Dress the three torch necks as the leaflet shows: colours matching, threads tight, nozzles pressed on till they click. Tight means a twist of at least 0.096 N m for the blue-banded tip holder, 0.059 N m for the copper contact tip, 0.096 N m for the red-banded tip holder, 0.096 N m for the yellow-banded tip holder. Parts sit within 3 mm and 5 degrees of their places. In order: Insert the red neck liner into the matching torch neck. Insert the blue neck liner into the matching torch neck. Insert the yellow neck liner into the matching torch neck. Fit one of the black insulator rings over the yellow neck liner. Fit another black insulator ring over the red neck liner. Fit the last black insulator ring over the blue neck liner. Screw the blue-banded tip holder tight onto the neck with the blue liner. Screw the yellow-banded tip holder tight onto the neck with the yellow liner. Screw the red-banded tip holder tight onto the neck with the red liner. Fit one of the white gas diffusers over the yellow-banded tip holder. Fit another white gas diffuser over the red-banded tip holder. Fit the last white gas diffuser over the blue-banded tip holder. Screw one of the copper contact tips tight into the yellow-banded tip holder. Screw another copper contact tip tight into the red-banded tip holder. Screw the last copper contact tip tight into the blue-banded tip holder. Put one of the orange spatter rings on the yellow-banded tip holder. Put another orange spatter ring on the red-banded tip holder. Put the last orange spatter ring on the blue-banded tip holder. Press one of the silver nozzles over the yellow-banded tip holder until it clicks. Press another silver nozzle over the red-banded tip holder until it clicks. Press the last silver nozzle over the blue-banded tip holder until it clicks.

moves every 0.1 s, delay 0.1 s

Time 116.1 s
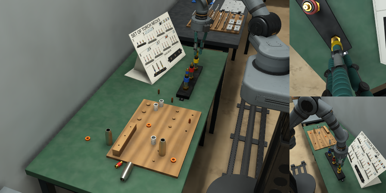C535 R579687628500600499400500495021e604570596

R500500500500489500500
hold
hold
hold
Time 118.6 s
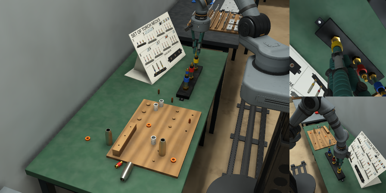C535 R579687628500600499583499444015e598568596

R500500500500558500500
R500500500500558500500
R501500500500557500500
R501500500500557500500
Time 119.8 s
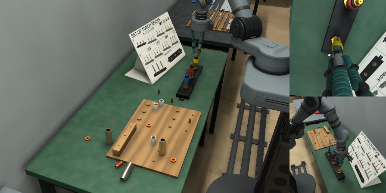C535 R579688628501600499426500433022e593568594

R500500500500453500500
R500500500500444500500
R500500500500443500500
R500500500500442500500
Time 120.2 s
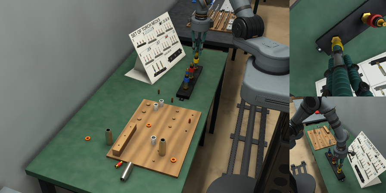C535 R579688628501600500494500400022e595567594

R500500500500442500500
R500500500500443500500
R500500500499443500500
R500500500499443500500
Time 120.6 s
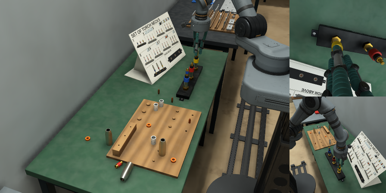C535 R579688627501600500574499432022e596567595

R500500501500443500500e509501503
R500500500500442501500
R501500500499443501500
R500500500500443500500
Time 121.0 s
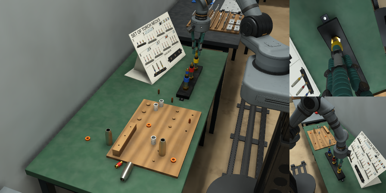C535 R580688628500600500599500513022e599568596

R499500500500442500500
R499500500500442500500
R500500500500442500500
R500500500499443500500
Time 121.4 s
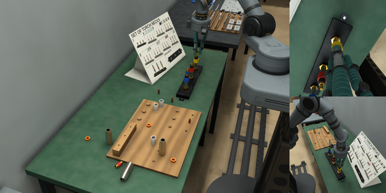C535 R579688628500600500552500585022e601568596

R500500499499443500500
R500500500500442500500
R500500500500442500500
R500500500500442500500
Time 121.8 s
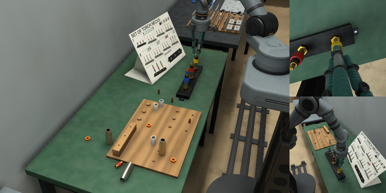C535 R579687628500600499468501595022e602569596

R500500500500443500500
R500500500500443500500
R500500500500442500500
R500500500500443500500
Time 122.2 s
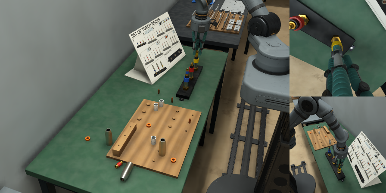C535 R579688628500600499406501535022e603570596

R500500500500447500478
R500500500500467500500
R500500500500489500500
hold
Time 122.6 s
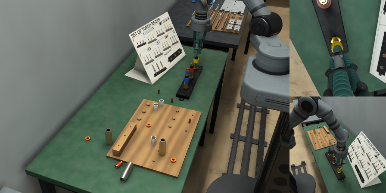C535 R579687628501600499401500485015e604570596

hold
hold
R500500500500500500500
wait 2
R500500500500524500500
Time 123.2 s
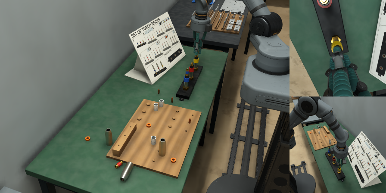C535 R579688628501600499401500485015e604570596

R500500500500549500500
R500500500500557500500
R500500500500557500500
R500500500500557500500
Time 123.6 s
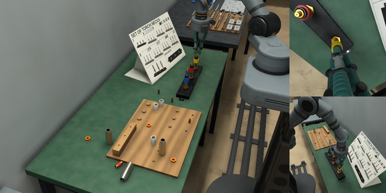C535 R579688628500600499414501551015e602569596

R500500500500558500500e500500500
R500500500500558500500
R500500500500558501500
R500500500500557500500
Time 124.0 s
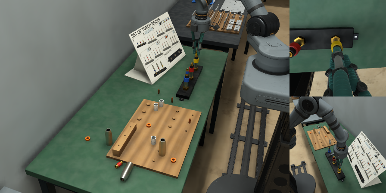C535 R579688628500600499485501599015e602569596

R500500500500557500500
R500500500500558500500
R500500500500558500500
R500500500500557501500
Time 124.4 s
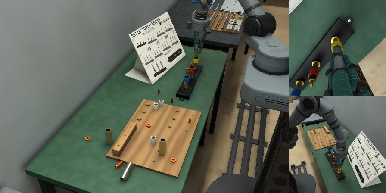C535 R579688628500600499567500574015e600568596

R500500500500557501500
R500500500500558500500
R500500500500558500500
R500500500500558500500
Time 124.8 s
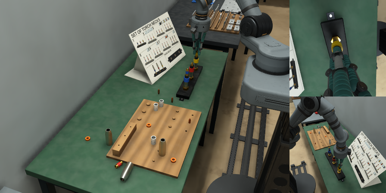C535 R579688628500600499600500496015e598568596

R500500500500557500500
R500500500500557500500
R500500500500558500500
R500500500500558500500e499500500
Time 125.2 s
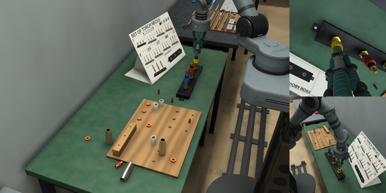C535 R579688628500600499561499421015e596567595

R500500500500557500500
R501500500500557500500
R500500500500558500500
R500500500500557500500
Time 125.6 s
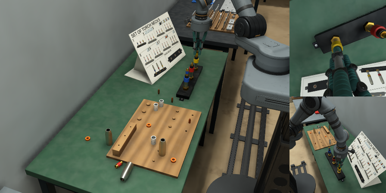C535 R579688628500600499478499402015e595567595

R501500500500554500510
R501500500500534500507
hold
hold
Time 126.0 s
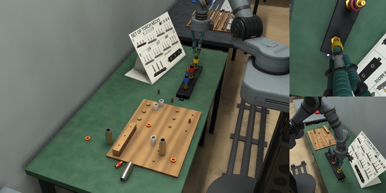C535 R580688628500600499425500434022e594568594

R499500500500496500500
R499500500500478500500
R500500500500459500500
R501500500500451500500
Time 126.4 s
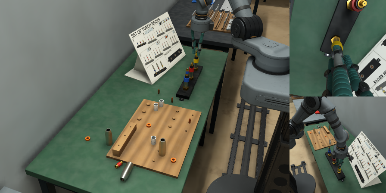C535 R579688628500600499442499419022e594568594

R500500500500449500500
R500500500500449500500
R500500500500449500500
R500500500500450500500
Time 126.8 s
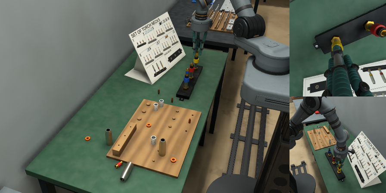C535 R579688628501600499515499401022e595567595

R500500500500450500500
R500500500500449500500
R500500500500449500500
R500500500500449500500
